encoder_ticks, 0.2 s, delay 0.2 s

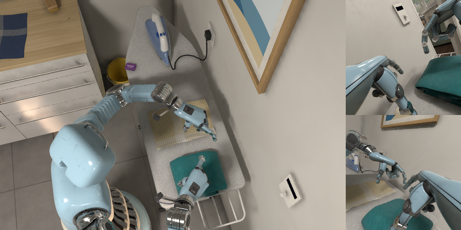R joints 41 64 -15 137 72 -55 45, 457 -31 1020, -10 47 -88, 81 55 20, 72, tips 16 23 126, 16 155 127, 7 69 81, -9 63 71, -21 61 63. L joints 40 51 -2 120 71 -74 11, 542 120 996, 4 -20 -98, -77 61 -16, 73, tips 16 -23 126, 16 -156 127, 7 -69 81, -10 -63 71, -21 -61 63. Torso joints 310. Camera 289 -427 2337, 11 44 -89, 97 -26 -1
2517,2771,1883,3602,2863,1426,2564,72,16,23,126,16,155,127,7,69,81,-9,63,71,-21,61,63,2505,2631,2026,3413,2860,1206,2171,73,16,-23,126,16,-156,127,7,-69,81,-10,-63,71,-21,-61,63,310

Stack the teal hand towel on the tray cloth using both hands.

2433,2814,1962,3601,2843,1421,2669,73,16,23,126,16,155,127,7,69,81,-9,63,71,-20,61,62,2453,2605,2052,3486,2783,1197,2390,74,16,-22,126,16,-156,127,7,-69,81,-10,-63,71,-20,-60,62,310
